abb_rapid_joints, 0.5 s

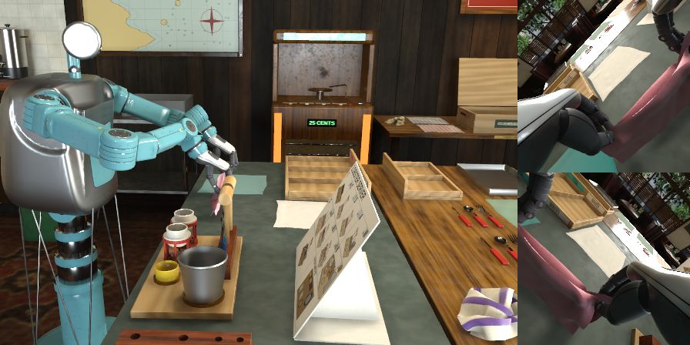R joints 82 32 -85 104 43 -78 71, 543 -107 100, 0 -2 -100, 100 5 0, 1, tips 16 47 121, 21 62 124, 4 64 124. L joints 67 26 -65 103 33 -89 60, 541 87 105, 0 1 -100, -100 6 0, 0, tips 16 -43 122, 21 -58 125, 4 -58 124. Torso joints 324. Base. Camera 747 -1573 601, -5 96 -28, 100 5 1
T_ROB_R: MoveAbsJ [82.4,32.4,-84.9,104.0,42.9,-78.3,71.3], vmax, fine, tool0;
T_ROB_R: g_MoveTo 1.0;
T_ROB_R: Set_thumb [16.1,47.4,121.1];
T_ROB_R: Set_index [20.9,62.3,124.4];
T_ROB_R: Set_middle [4.4,64.4,123.8];
T_ROB_L: MoveAbsJ [67.1,25.7,-64.7,103.2,33.1,-89.1,60.0], vmax, fine, tool0;
T_ROB_L: g_MoveTo 0.0;
T_ROB_L: Set_thumb [15.9,-42.9,122.0];
T_ROB_L: Set_index [21.5,-57.9,124.6];
T_ROB_L: Set_middle [3.9,-57.7,124.1];
Set_torso [324.0];
Set_base [0.0,0.0,0.0];

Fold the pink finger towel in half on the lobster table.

T_ROB_R: MoveAbsJ [80.7,29.8,-85.2,95.8,43.0,-73.8,67.8], vmax, fine, tool0;
T_ROB_R: g_MoveTo 0.0;
T_ROB_R: Set_thumb [17.0,52.9,118.9];
T_ROB_R: Set_index [20.6,55.5,122.4];
T_ROB_R: Set_middle [4.5,63.5,123.1];
T_ROB_L: MoveAbsJ [66.3,23.5,-65.5,95.0,32.3,-83.8,56.9], vmax, fine, tool0;
T_ROB_L: Set_thumb [16.9,-50.7,118.8];
T_ROB_L: Set_index [20.2,-50.7,122.1];
T_ROB_L: Set_middle [4.0,-55.4,123.1];
